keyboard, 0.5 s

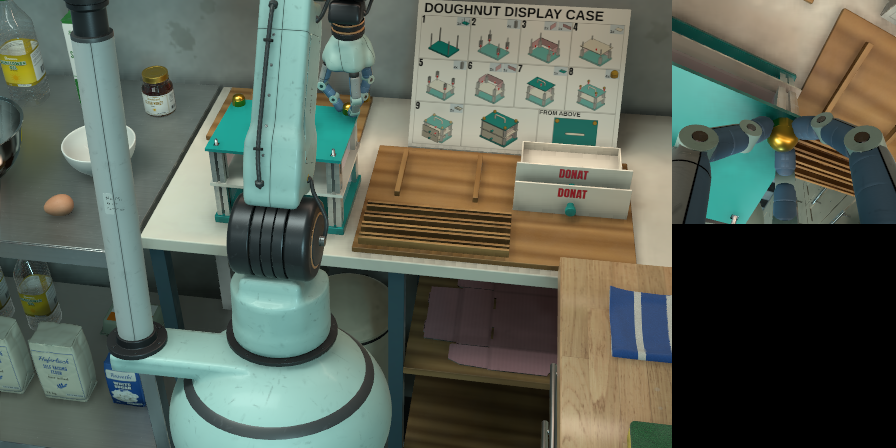R -5 907 1520, -1 100 0, 96 0 -29, 17, tips 0 -18 145, 15 8 144, -13 9 144. Base. Camera 1088, -2 61 79, 100 3 0

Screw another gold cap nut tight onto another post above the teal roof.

> r1 z23 thumb -1 -30 12 index 31 15 13 middle -31 25 18
